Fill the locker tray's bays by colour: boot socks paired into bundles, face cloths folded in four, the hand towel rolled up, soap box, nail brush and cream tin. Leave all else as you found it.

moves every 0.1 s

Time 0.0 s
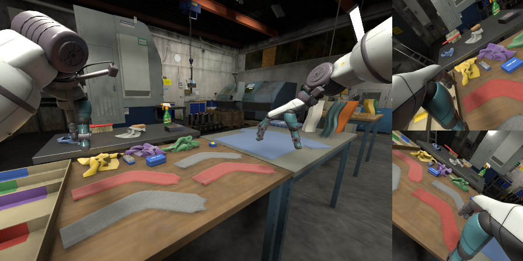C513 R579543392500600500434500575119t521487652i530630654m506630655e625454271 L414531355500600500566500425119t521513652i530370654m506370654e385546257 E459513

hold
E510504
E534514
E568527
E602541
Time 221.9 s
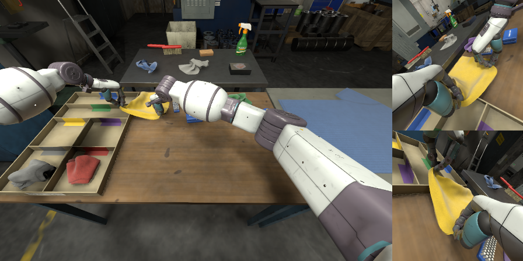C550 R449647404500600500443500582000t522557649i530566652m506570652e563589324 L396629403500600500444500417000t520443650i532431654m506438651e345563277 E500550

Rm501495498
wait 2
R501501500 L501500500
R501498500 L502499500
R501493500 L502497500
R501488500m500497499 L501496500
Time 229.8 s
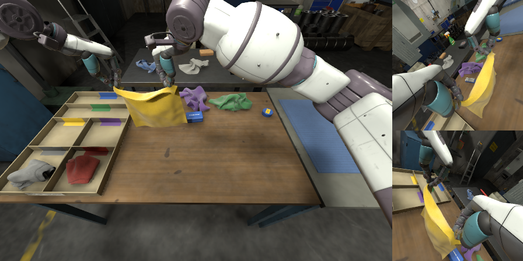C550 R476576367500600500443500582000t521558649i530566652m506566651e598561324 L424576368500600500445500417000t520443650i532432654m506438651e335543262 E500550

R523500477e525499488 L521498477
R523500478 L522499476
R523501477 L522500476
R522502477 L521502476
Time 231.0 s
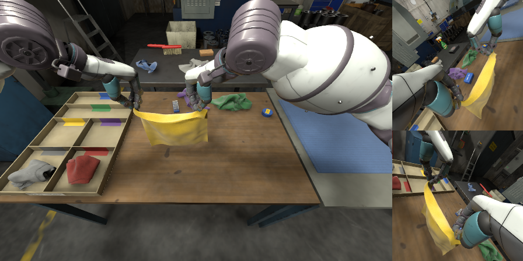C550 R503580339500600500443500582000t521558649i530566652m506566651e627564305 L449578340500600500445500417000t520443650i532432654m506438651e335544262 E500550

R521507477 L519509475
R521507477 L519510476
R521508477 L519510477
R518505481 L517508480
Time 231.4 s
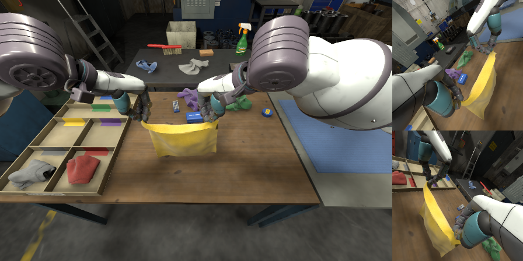C550 R511583330500600500443500582000t521558649i530566652m506566651e636564297 L456582330500600500445500417000t520443650i532432654m506438651e336545265 E500550

R513503486 L513505484e503499507
R506501492 L507503492
hold
hold
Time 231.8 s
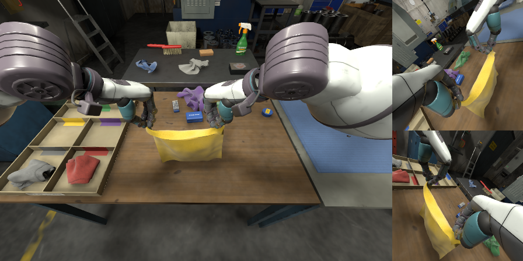C550 R515583325500600500443500582000t521558649i530566652m506566651e640564293 L460583326500600500444500417000t520443650i532432654m506438651e337545267 E500550

hold
hold
hold
hold
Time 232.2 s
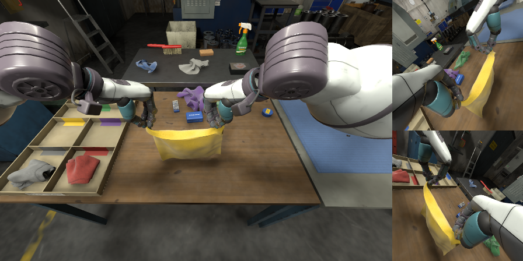C550 R515583325500600500443500582000t521558649i530566652m506566651e640564293 L460583326500600500444500417000t520443650i532432654m506438651e337545266 E500550

hold
R500502502 L500503502
R501505504 L501507505
R501510506 L501513508
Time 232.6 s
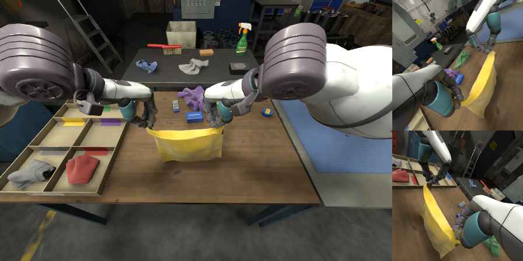C550 R515584326500600500443500582000t521558649i530566652m506566651e640564293 L460584327500600500444500417000t520443650i532432654m506438651e337545267 E500550

R501514508 L501516510
R501515511 L500517512
R501515513 L500516512
R501515514 L500516513
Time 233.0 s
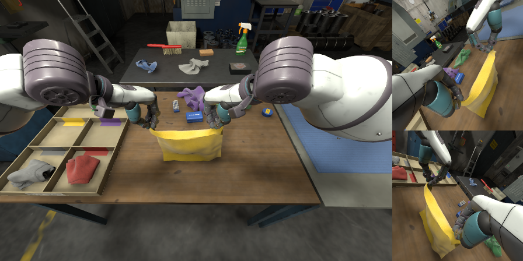C550 R515590330500600500443501582000t521558649i530566652m506566651e640567291 L460591331500600500445500417000t520443650i532432654m506438651e338549268 E500550

R501515515e501504496 L500516513
R501515516 L500516515
R500514516 L500515515
R499515516 L500515515
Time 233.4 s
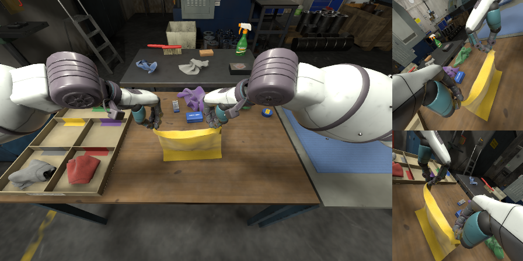C550 R515597337500600499443501582000t521558649i530566652m506566651e640570290 L460598337500600500444500417000t520443650i532432654m506438651e339552270 E500550

R499513515 L500513516
R500514515 L500513516
R501513515 L501514516
R501514515 L501514516
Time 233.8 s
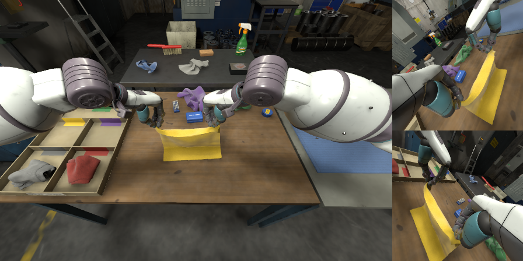C550 R515602343500600499443501582000t521558649i530566652m506566651e639573290 L460603344500600500444500417000t520443650i532432654m506438651e341555273 E500550

R501514514 L501514515
R501515515 L501514515
R501514515 L501513515
R500515514 L500512515e504502506
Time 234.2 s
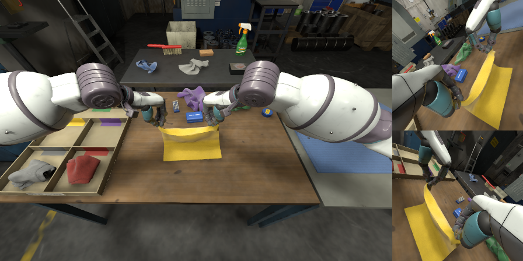C550 R516608349500600500443501582000t521558649i530566652m506566651e638575290 L461609350500600500444500417000t520443650i532432654m506438651e343558276 E500550

R499515514 L499511515
R499514514 L499512515
R500514514 L500514515
R500514515 L500514515
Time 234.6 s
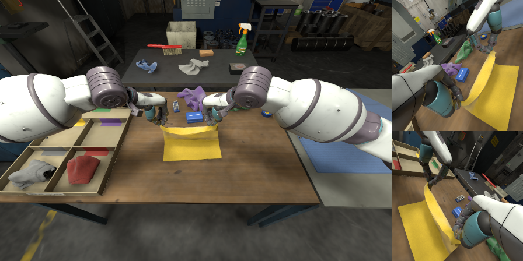C550 R516614355500600500443501582000t521558649i530566652m506566651e636578291 L461614356500600500444500417000t520443650i532432654m506438651e345560278 E500550

R500515516e498503502 L500514515
R501515516 L499514516
R502513515 L499514516
R501510512 L500511513
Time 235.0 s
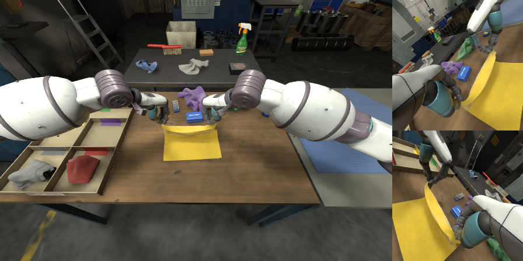C550 R516619361500600499443501582000t521558649i530566652m506566651e635579291 L461619362500600500444500417000t520443650i532432654m506438651e347562281 E500550

R500507509501500500500 L501508508
R499504505 L501504504
hold
hold
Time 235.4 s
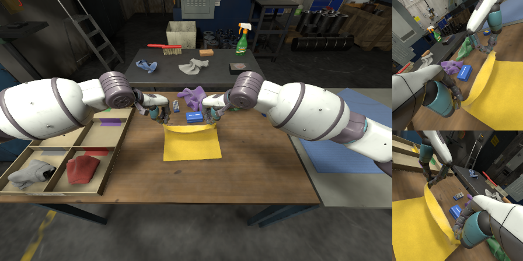C550 R516622363500600500443500582000t521558649i530566652m506566651e634580292 L461622365500600500444500417000t520443650i532432654m506438651e349563282 E500550

hold
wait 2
R502500499 L501500497
R504500497500499500500 L503501493500499500500
R506501495 L504502487
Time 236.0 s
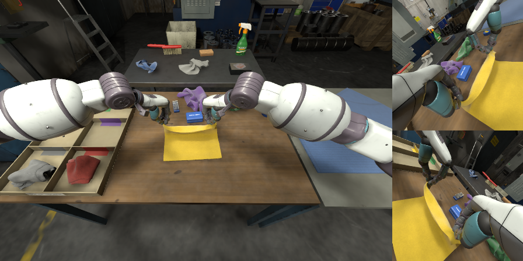C550 R516622363500600500442500582000t521558649i530566652m506566651e635580291 L461622364500600500445500417000t520443650i532432654m506438651e348564281 E500550

R508502493500498500500 L505502484500499500500
R508503491 L506503482500499500500e498499496
R507504491499498501500 L506504482500498500500e498500497
R506505491 L504505482
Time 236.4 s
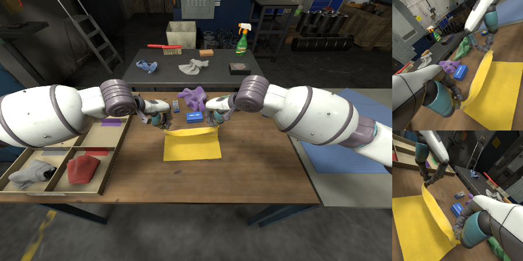C550 R519623360500600500440500580000t521558649i530566652m506566651e638580288 L463623357500600500447500415000t520443650i532432654m506438651e347564280 E500550

R506507490499498500500 L502507482500499500500
R504505489 L501506484500499500500
R503507488 L501508484
R502509486 L501509484
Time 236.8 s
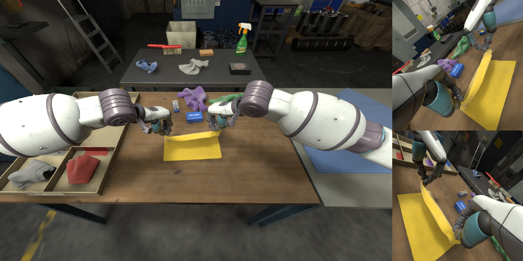C550 R521625355500600500439500579000t521558649i530566652m506566651e641580284 L464626350500600500448500415000t520443650i532432654m506438651e346566277 E500550

R501510485 L501508483
R500511483 L500510483
R499511483 L500511484
R500511483 L501512484
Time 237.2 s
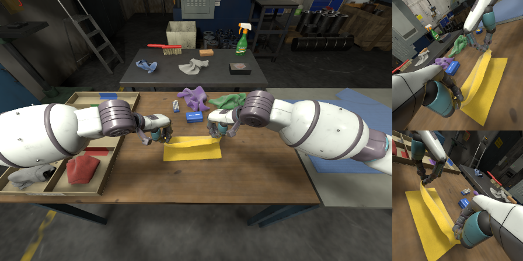C550 R521629349500600500439500579000t521558649i530566652m506566651e642582281 L464630343500600500448500415000t520443650i532432654m506438651e345567274 E500550

R501512483 L501512484
R502511485e506501491 L501512484e498502495
R501511485e505500492 L501511486
R501511486 L501511487
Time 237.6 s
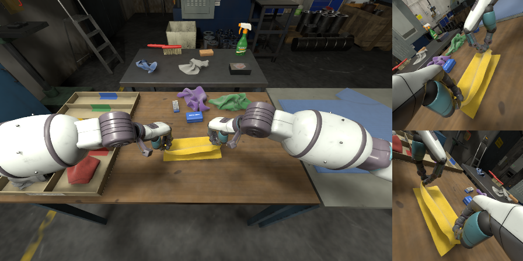C550 R522634343500600500439500579000t521558649i530566652m506566651e644583277 L465634337500600500448500415000t520443650i532432654m506438651e344569272 E500550

R501512487 L501511486
R501510490 L501510488
R501508492 L501507492
R501505496 L501505496
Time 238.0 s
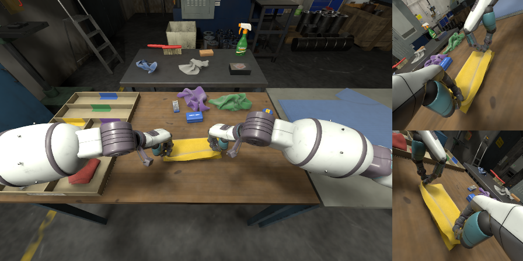C550 R522638338500600500439500579000t521558649i530566652m506566651e645585274 L465639333500600500448500415000t520443650i532432654m506438651e343571270 E500550

hold
R500500500
hold
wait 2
R500502501 L499502501
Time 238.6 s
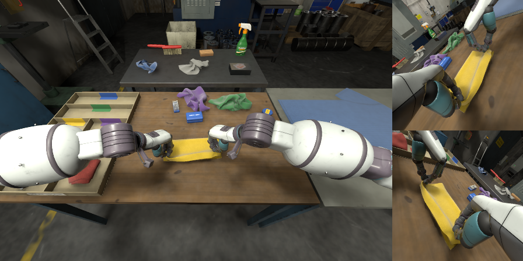C550 R522639338500600500439500579000t521558649i530566652m506566651e645585274 L465639332500600500448500415000t520443650i532432654m506438651e343571270 E500550

R499504502 L499504502
R500507502 L499507503
R500508503 L499508504
R501508502 L499509504
